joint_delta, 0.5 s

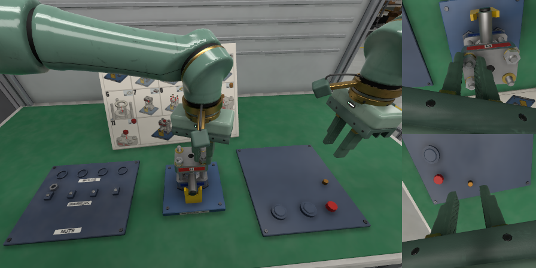R joints 126 59 -105 110 -113 112 -82, 469 -295 142, 0 0 -100, 100 8 0, 30. L joints 124 10 -106 95 -95 90 -143, 460 -6 116, 0 -2 -100, 27 96 -2, 16. Torso joints 256. Base. Camera 185 0 430, 75 0 -67, 0 -100 0

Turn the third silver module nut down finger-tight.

L500500500500500501500515 B500500500
